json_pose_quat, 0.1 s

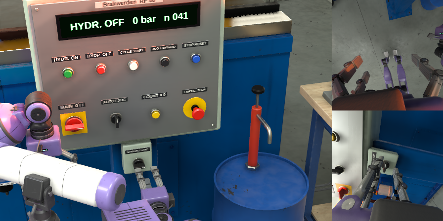R 628 -315 897, 100 0 0, 0 0 -100, 36. L 488 -9 1048, 0 0 -100, 0 -100 0, 128. Camera -824 -76 2033, 84 -18 -51, -22 -98 -2
{"right": {"position": [0.628, -0.315, 0.897], "rotation": [0.501, -0.498, 0.500, -0.500], "gripper": 0.036}, "left": {"position": [0.488, -0.009, 1.048], "rotation": [0.000, -1.000, 0.000, 0.000], "gripper": 0.128}}

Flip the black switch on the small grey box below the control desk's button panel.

{"right": {"position": [0.630, -0.315, 0.898], "rotation": [0.502, -0.500, 0.500, -0.499]}}
